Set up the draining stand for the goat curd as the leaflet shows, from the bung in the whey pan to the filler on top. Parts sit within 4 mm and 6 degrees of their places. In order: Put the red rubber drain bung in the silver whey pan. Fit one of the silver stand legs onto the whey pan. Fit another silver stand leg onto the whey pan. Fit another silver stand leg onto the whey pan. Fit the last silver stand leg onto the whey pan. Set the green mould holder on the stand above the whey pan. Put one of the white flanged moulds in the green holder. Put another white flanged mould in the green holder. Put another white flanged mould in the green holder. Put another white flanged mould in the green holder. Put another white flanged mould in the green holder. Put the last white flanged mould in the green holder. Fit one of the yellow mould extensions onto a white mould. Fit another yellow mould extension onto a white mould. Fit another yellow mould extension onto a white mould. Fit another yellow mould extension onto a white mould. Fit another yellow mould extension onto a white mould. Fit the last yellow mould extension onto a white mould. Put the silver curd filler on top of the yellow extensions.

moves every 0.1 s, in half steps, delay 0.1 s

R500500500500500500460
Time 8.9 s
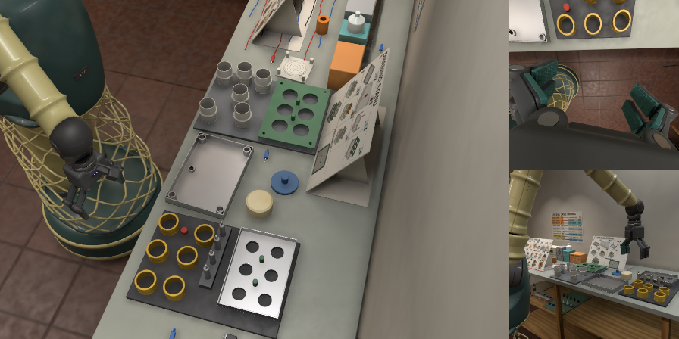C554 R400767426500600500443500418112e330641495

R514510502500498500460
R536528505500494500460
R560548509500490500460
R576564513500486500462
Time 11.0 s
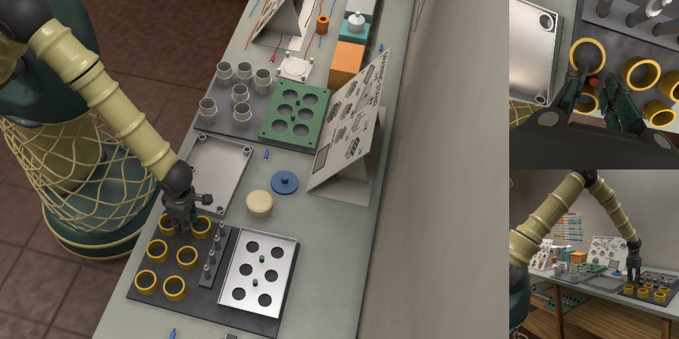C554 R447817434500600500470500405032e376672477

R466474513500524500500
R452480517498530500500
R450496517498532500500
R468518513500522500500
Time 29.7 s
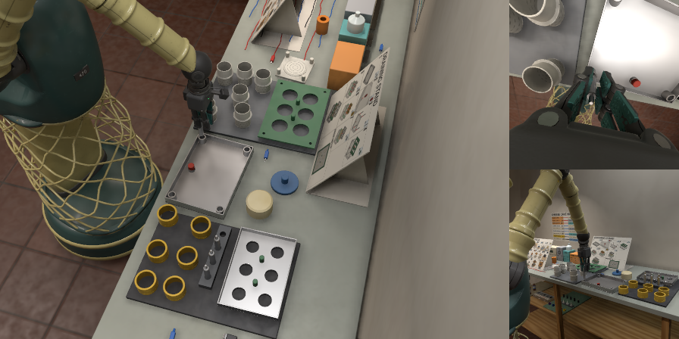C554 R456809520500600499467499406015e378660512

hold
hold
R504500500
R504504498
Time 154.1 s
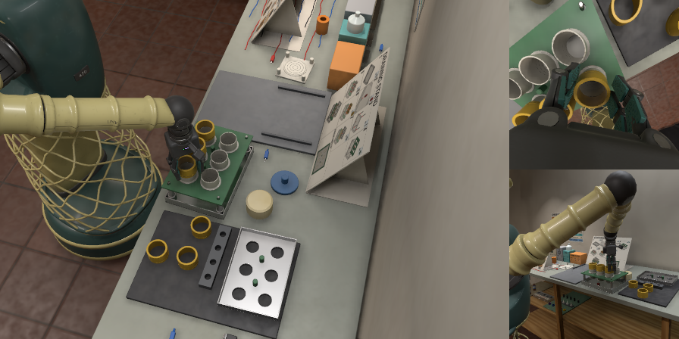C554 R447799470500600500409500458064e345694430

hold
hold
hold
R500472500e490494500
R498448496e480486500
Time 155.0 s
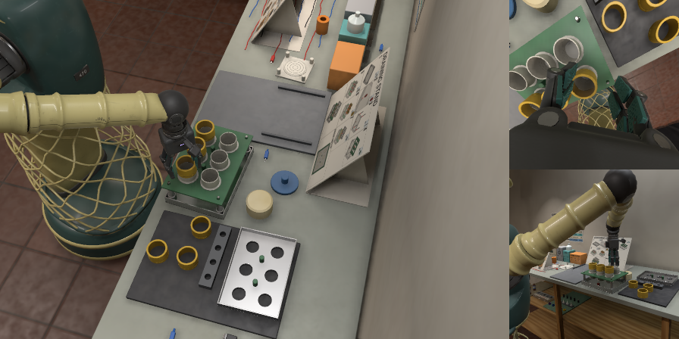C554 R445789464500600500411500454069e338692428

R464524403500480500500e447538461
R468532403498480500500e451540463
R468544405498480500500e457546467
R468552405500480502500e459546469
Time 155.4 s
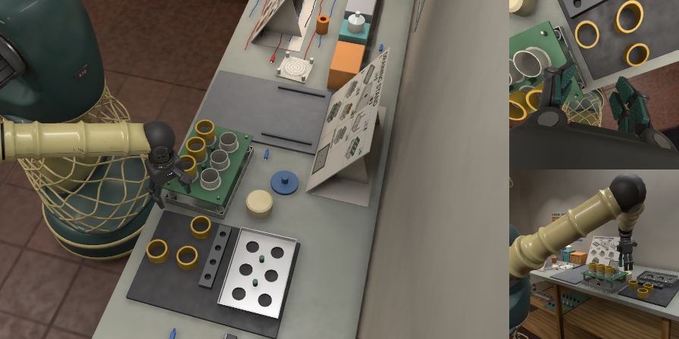C554 R438794443501600500419501441070e326700420

R468556405500482500500e464546471
R469556411498482500500e466544473
R473558422498484500500e474544476
R479558438498486500500e482538482
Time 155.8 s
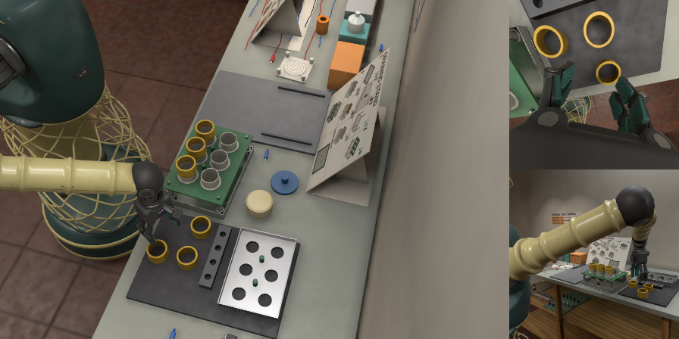C554 R431806422500600501429501430070e318710413

R487554466e494528488
R492544490
R498524502
hold
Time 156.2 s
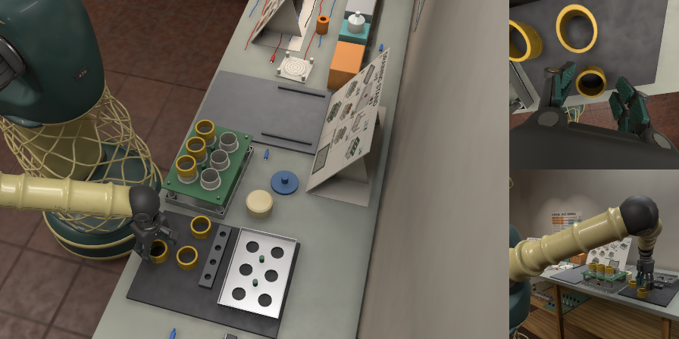C554 R429817416500600500432500427070e316717410

hold
R500500502500498500500
hold
R500498500500500500500
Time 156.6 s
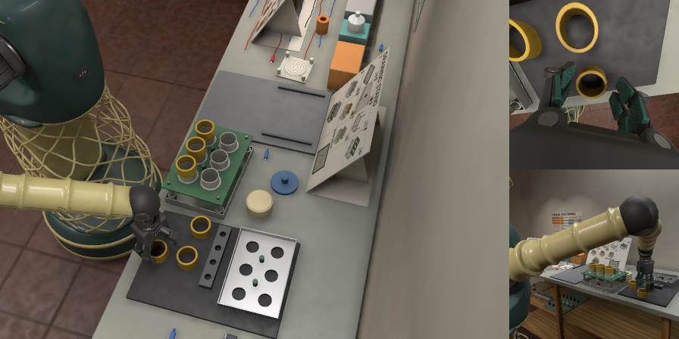C554 R429818416500600500433500426070e316717410

hold
hold
R502512504
R502524504
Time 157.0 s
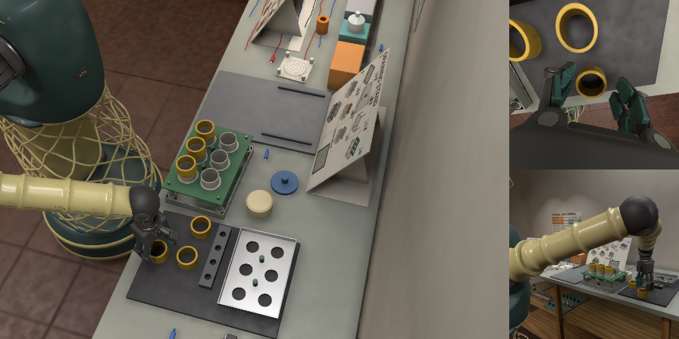C554 R429818416500600500432500426070e316717410

R502528504
R502524502
R500516502
R500508500
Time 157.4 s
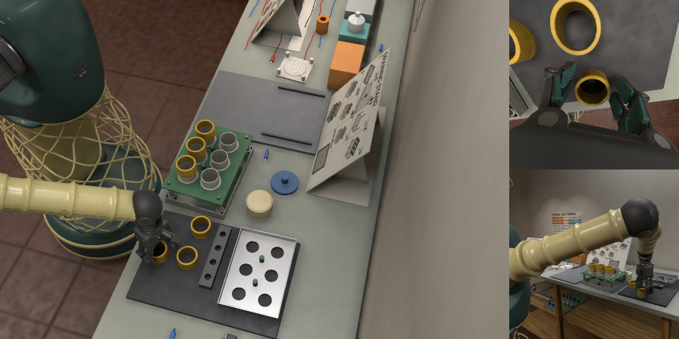C554 R429823416500600500432500426070e319718410

hold
hold
R500500502500500500460
R500498502500500500460
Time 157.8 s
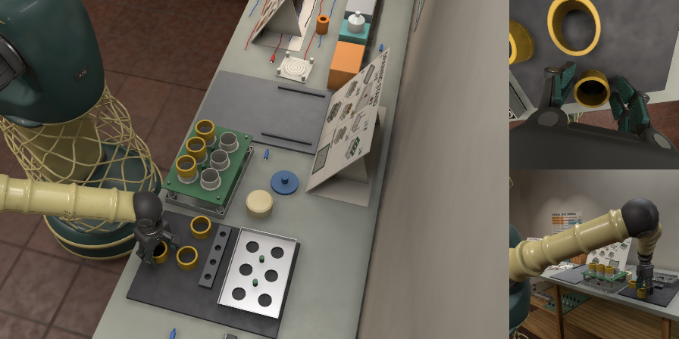C554 R429824416500600500432500426070e319719409

R500498502500500500460
R500498502500500500490
R500500502500500500490
R502500500500500500490
Re498506498
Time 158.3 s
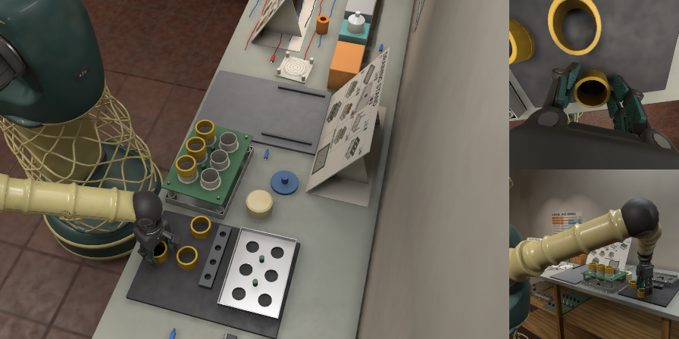C554 R429824416500600500432500426057e319719410

R500498502
hold
hold
hold
R500470502
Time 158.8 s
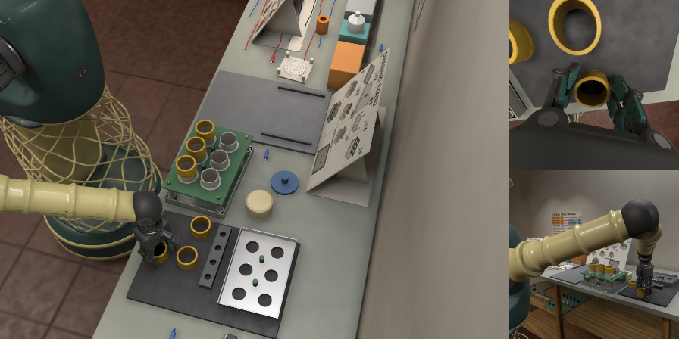C554 R429824416500600500432500426057e318719409

R502436506e488476506
R512410522500502500500e492464512
R523404538500506500500e506458518
R535406553500508502500e522452524
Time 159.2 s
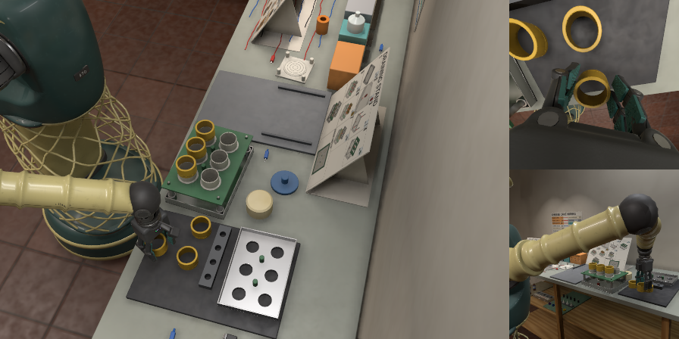C554 R430813418501600500432501427057e317715411

R541416563500508502500e536452527
R549430573500510500500e546456529
R551440581500512500500e555458533
R553454587500512500500e559462535
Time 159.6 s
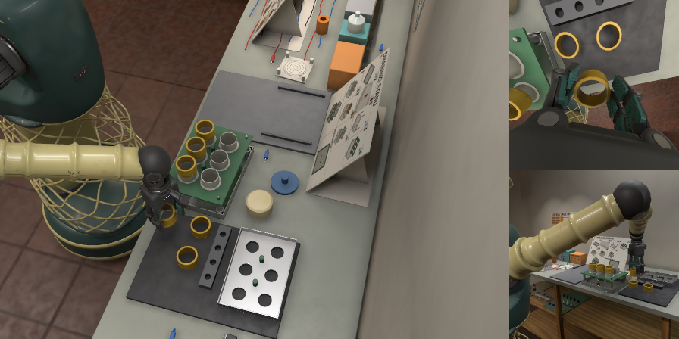C554 R440793433500600500426500433057e326702418

R555462591500512500500e563466537
R556472595500514500500e567468539
R554480599502514500500e567470541
R554490599502514500500e569476543
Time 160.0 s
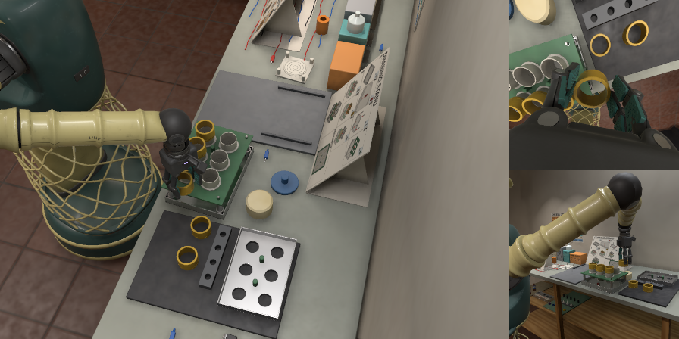C554 R450786451500600499421499439057e337696425

R556496599500514498500e573480545
R558500599500512498500e575482549
R558502599500512500500e575486551
R558508599502514500500e577492555
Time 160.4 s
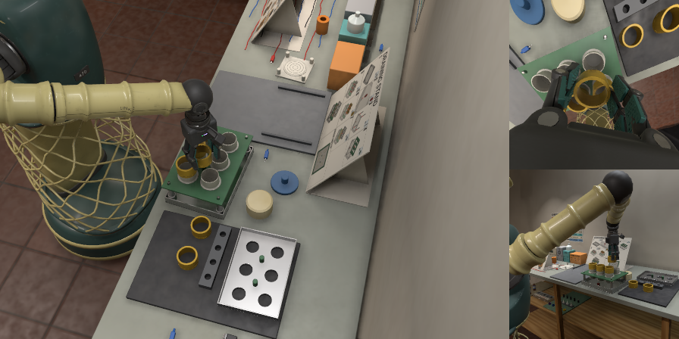C554 R463785475500600500414499448057e357691438

R556514595502514498500e575494555
R549524583500512498500e567502549
R539532569500508498500e559508541
R523540542500506498500e540514523
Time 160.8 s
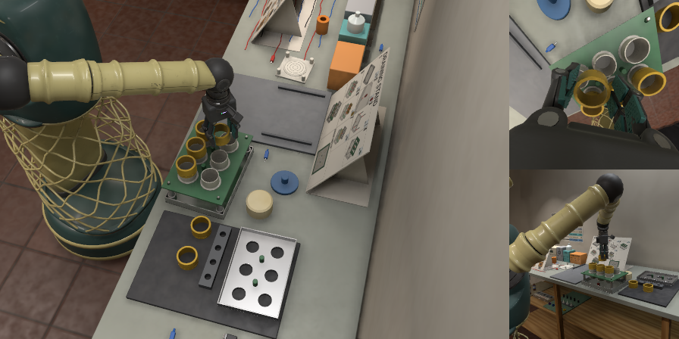C554 R473788493500600500410499456057e369690448

R508540516
R500526502
R500508498502500500500
hold
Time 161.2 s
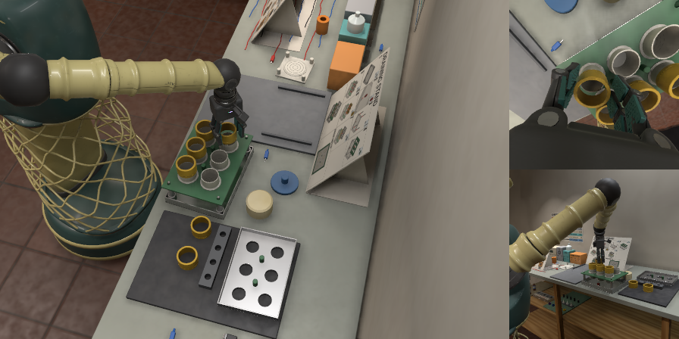C554 R476795498500600500409500459057e375693451

hold
R500502500
R502508500
R502512500
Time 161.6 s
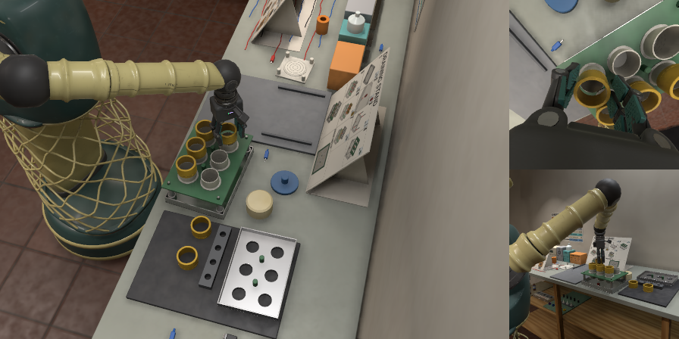C554 R476796498500600500409500459057e375693451

R500514500
R498514500
R498514502
R500512502
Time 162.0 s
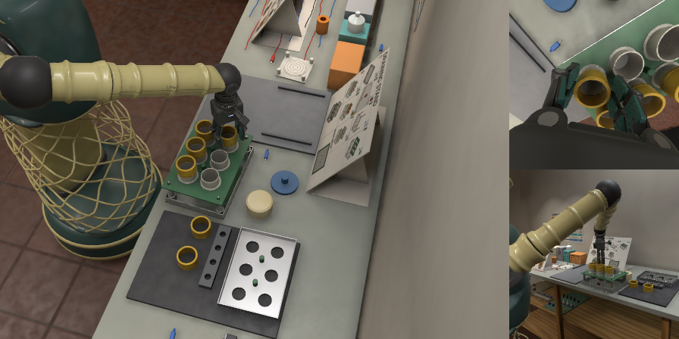C554 R476799498500600500409500459057e376694451

R500510502
R500510500
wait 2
R500506500
R500502500500500500514
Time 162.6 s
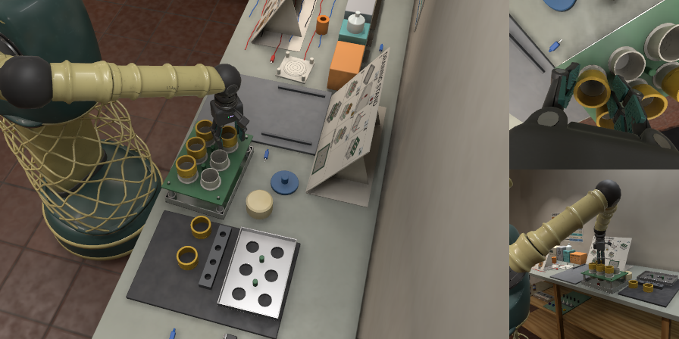C554 R476799498500600500409500459057e377694451

R500500500500500500508
hold
hold
hold
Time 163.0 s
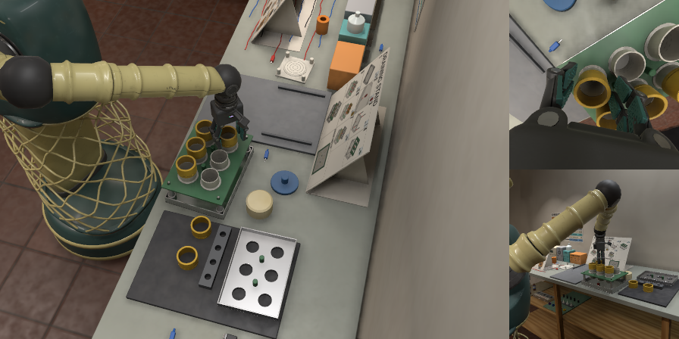C554 R476799498500600500409500459065e377694451

hold
R500474500e492494498
R498450496e482484496
R492444480500494500500e472484488
R483458458500488500505e464492477
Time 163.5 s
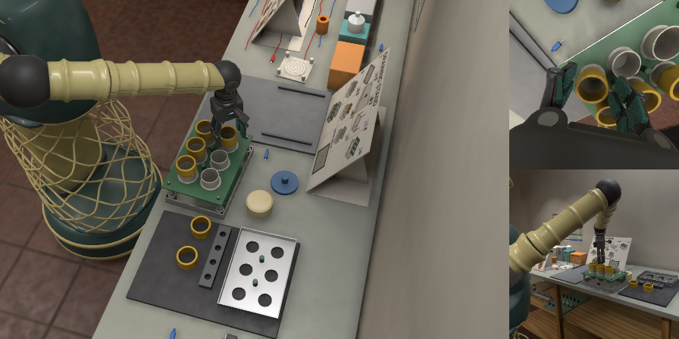C554 R476794498500600500409500459065e375692450

R477480430500484500500e455506459
R471496410500480500500e451516449
R468508403500478500500e449522445
R470514402500478500500e451528447
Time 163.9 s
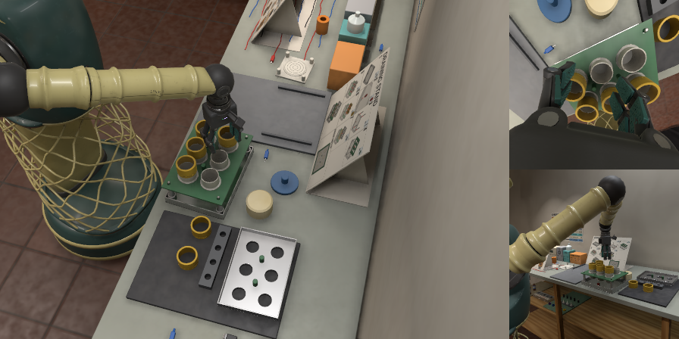C554 R472788484500600500414501448070e365693442

R472518402498476502500e455530451
R472522402498476502500e457532455
R474526402500478500500e457534457
R474528402500478500500e459536459
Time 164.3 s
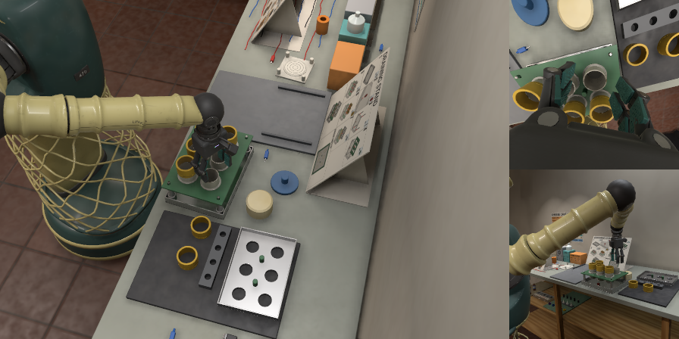C554 R465793460500600500426500432070e353701429

R472530402498478500500e459534461
R470532402498478500500e459536463
R468534405498478500500e459536467
R470532406500480500500e462532471
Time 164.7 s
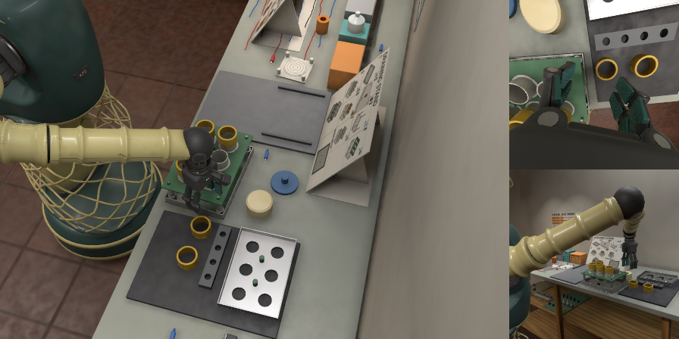C554 R460799441500600500437500422070e346707422

R473536408500480500500e468534473
R475542414498480500500e472540472
R477546422498482500500
R481546434498484500500
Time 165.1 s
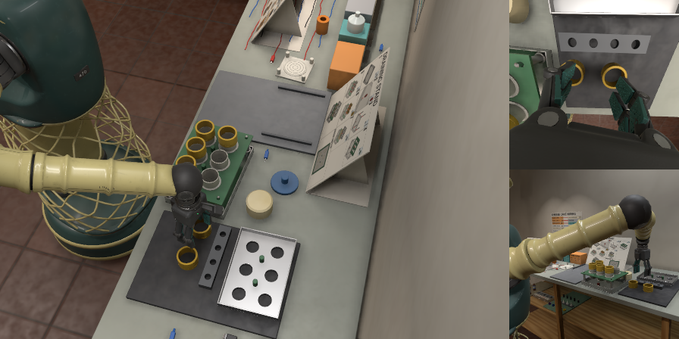C554 R454807421500600501450500413070e339716416

R487542460498490500500
R494538484
R498522498
hold
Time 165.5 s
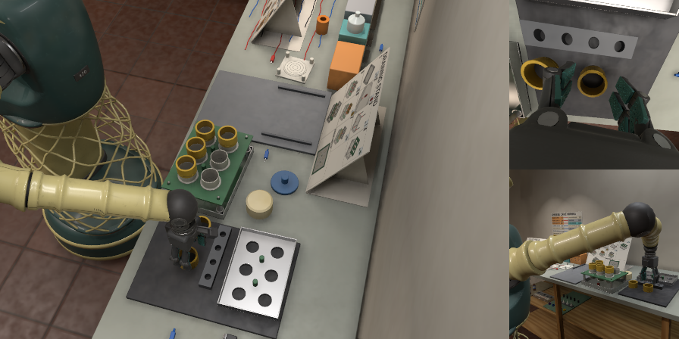C554 R451817411500600500457500410070e337721413

hold
R500498500
R502500500
R502510502
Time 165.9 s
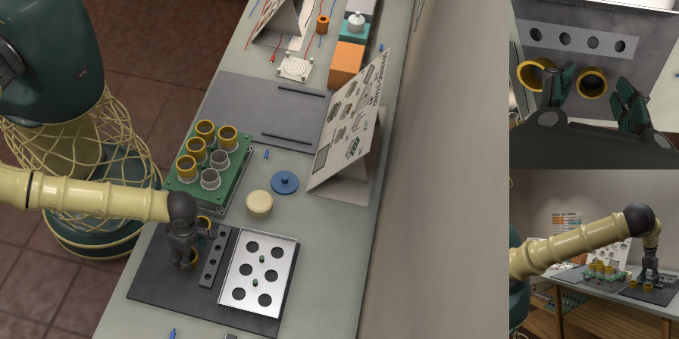C554 R451817411500600500457500410070e337721413

R500522504e502516496
R498526502
R498526500
R500516502
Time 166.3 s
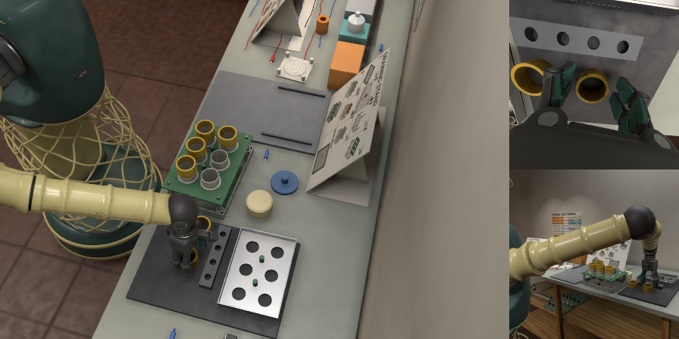C554 R451821411500600500457500410070e338724412

R500508504
R500502502
hold
R500500500500500500460
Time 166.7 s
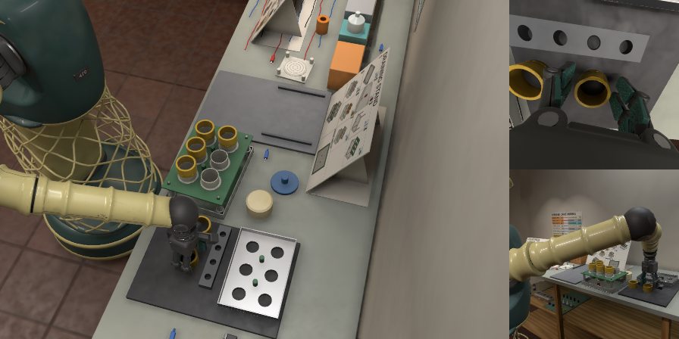C554 R451824412500600500457500410070e338724412

R500500502500500500460
R500500502500500500460
R500500502500500500460
R500500500500500500490
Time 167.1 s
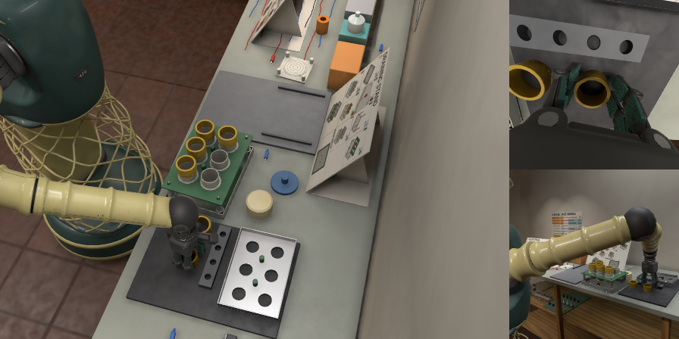C554 R451824412500600500457500410057e338724412

R500500500500500500490
R500500502500500500490
R500500502
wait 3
R502472506
R504442514500504500500e492474506
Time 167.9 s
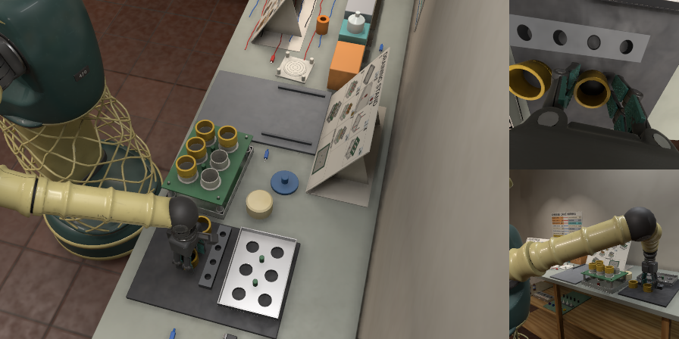C554 R451824412500600500457500410057e338724412

R513420540500512500500e498462512
R519420566500518500500e510454520
R527426582500522500500e520448528
R527438590500524502500e528454530
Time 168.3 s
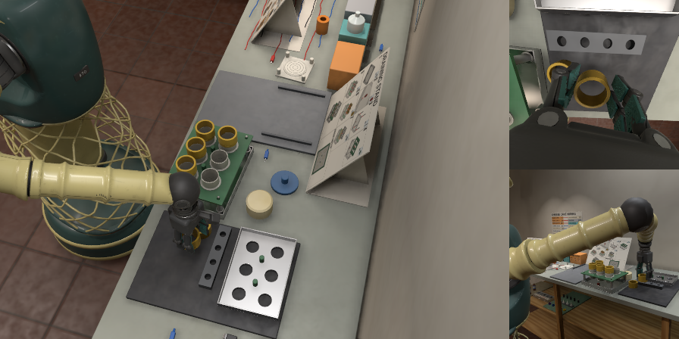C554 R454808422501600500448500415057e338717415

R525446592500526502500e530458530
R526454596502526500500e533458531
R526460600502528500500e535458535
R528462602500528500500e539460539
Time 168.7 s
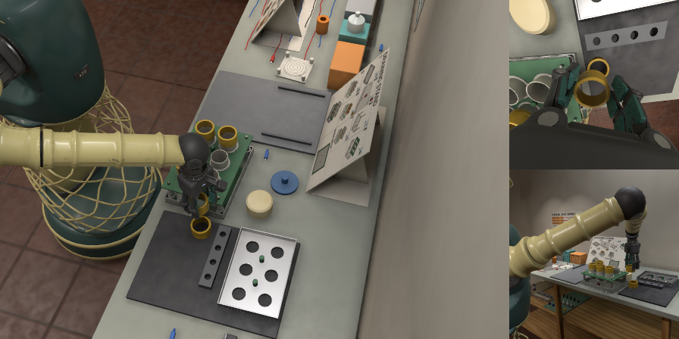C554 R459797442500600500432500426057e344707422

R530468604500528500500e545462543
R532470603502530500500e547462545
R532478601502530500500e549466547
R530486600500528500500e549470549
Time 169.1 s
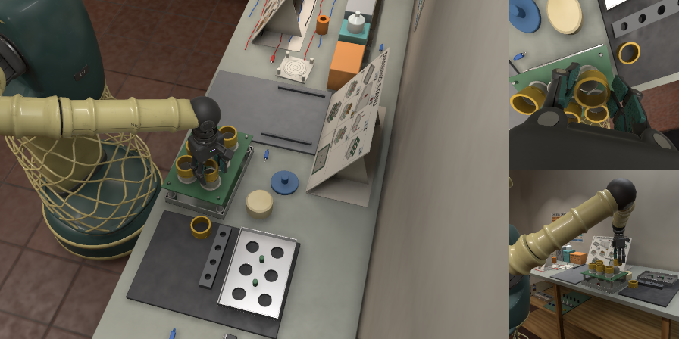C554 R465790464500600500418500443057e354698431

R525502586500524500500e545482541
R519516566502520500500
R511532536
R504538512500504498500
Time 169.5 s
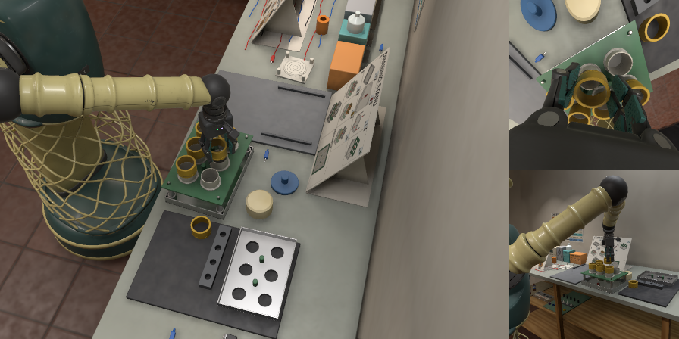C554 R470791481500600500409500458057e363693441

R500526502
hold
hold
R500498500
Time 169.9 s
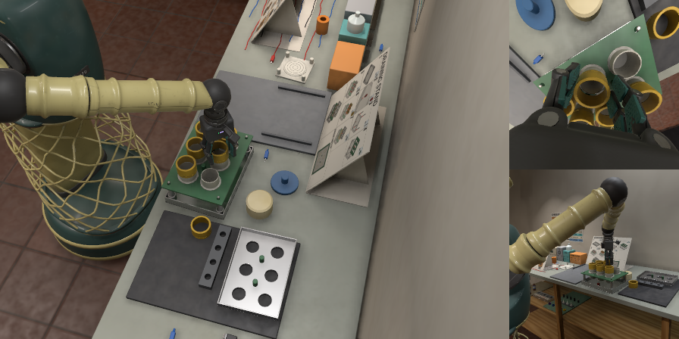C554 R470796481500600500409500459057e366694442

hold
R500502500
R500504502
R500508502
R500512502e504512494
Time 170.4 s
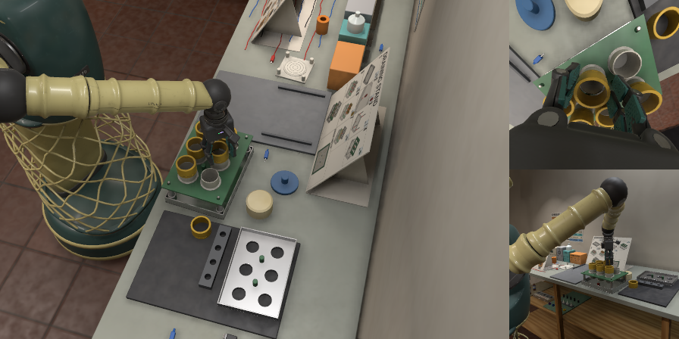C554 R470796481500600500409500459057e366694442

R500514500e504512494
R500512500
R500508500
R500508502
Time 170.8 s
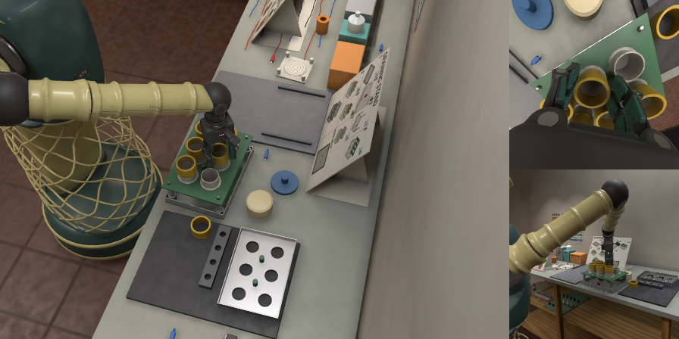C554 R471799481500600500409500459057e367696441

hold
hold
R500504500
R500500500500500500515
R500500500500500500508
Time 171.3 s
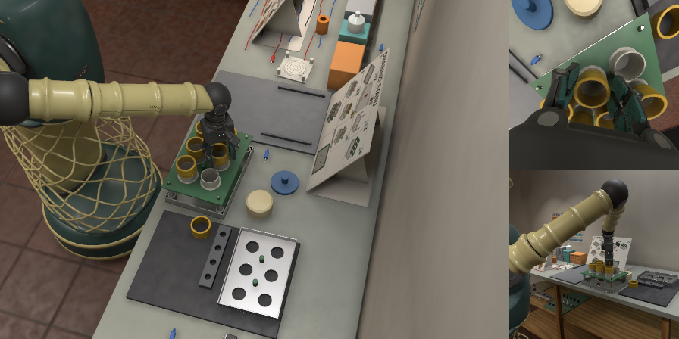C554 R470799481500600500409500459057e367696441

hold
hold
hold
hold
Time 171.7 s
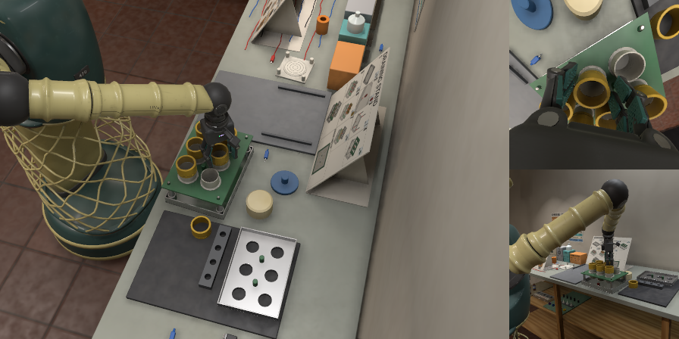C554 R470799481500600500409500459065e367696441

R500474502
R498450498e484484500
R492446482
R487462458500500500505
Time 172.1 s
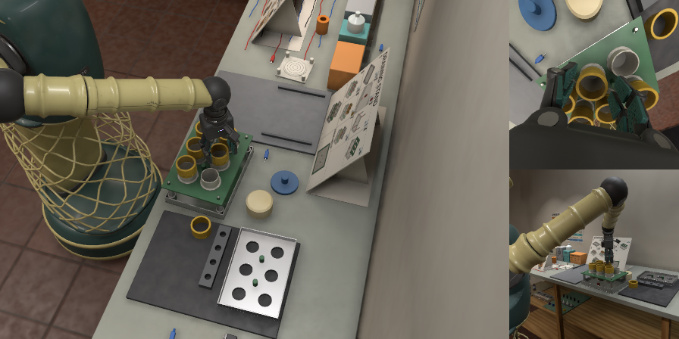C554 R470792481500600500409500459065e365694441

R481482430
R475498410e455516461
R472510404e455526457
R474522404e461528461
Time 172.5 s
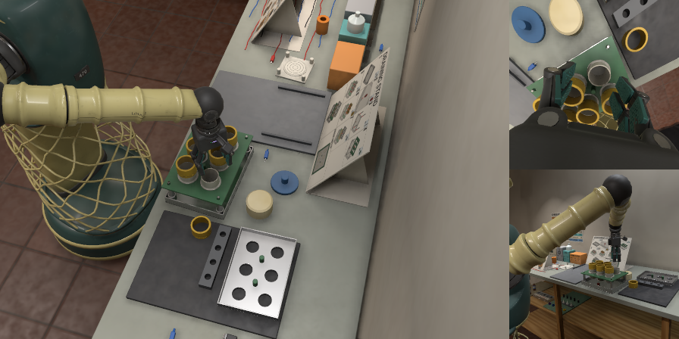C554 R465790462501600500409501459070e354695433

R475536408e467530465
R475548412e471532464
R479560418e479536468
R481568426e488540472
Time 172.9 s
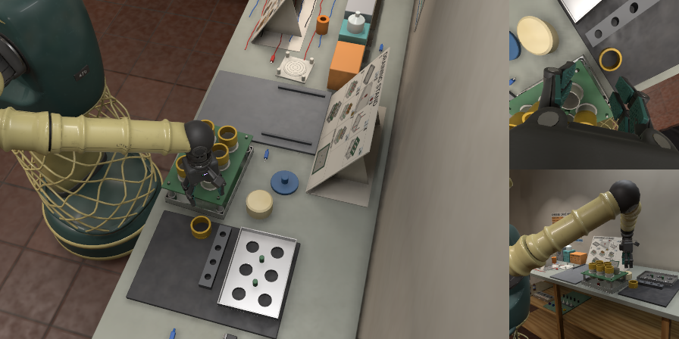C554 R461798445500600500409500459070e349701427

R485574446e494540476
R487570466e500534482
R494558484e506526490
R498542496
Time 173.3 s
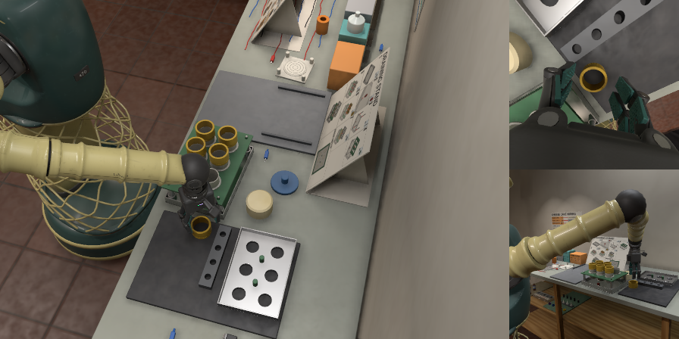C554 R458813434500600500409500459070e347709422

R500522500
hold
R500498500500500500500
hold
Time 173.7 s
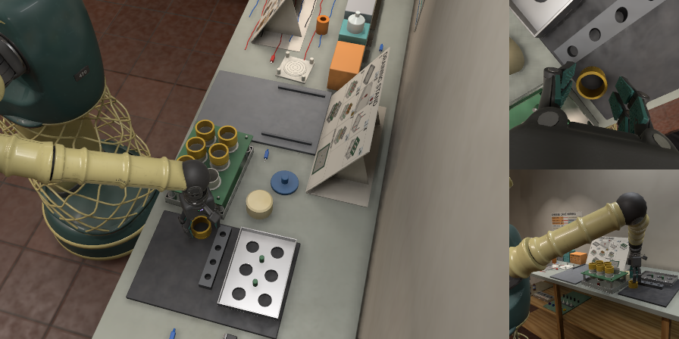C554 R458817434500600500409500459070e348711421

R500502502
R500508502
R502514502
R502518502
